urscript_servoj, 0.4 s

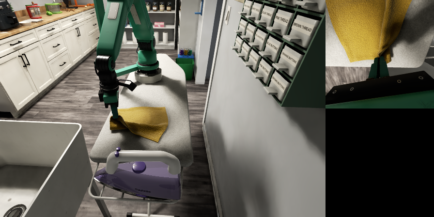R joints 54 32 102 46 66, 277 -383 939, 0 0 -100, 86 -51 0, 4. Camera 840 -619 1389, -61 53 -59, 66 75 0
servoj([0.9450, 0.5652, 1.7726, 0.7994, 1.1592])
rq_move(246)

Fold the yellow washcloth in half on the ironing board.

servoj([0.9889, 0.4698, 2.0093, 0.6654, 0.5085])
rq_move(245)
